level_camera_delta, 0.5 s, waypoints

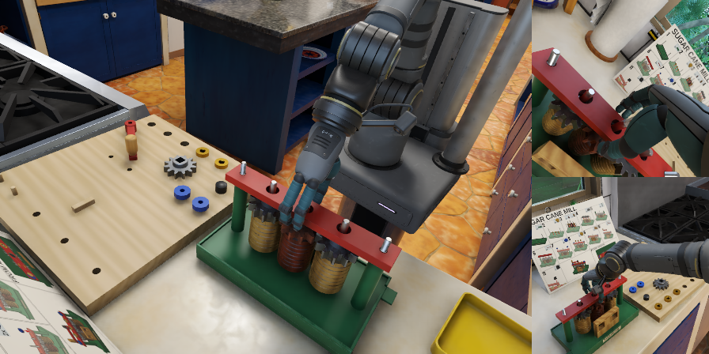R 94 327 361, 0 100 0, -58 0 -81, 49, tips 13 8 104, 18 70 105, 3 70 105. Base. Camera 471, 7 61 79, 99 -11 0

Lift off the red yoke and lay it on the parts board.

R500500500500500500484t500508500i500491500m500491500 B500500500
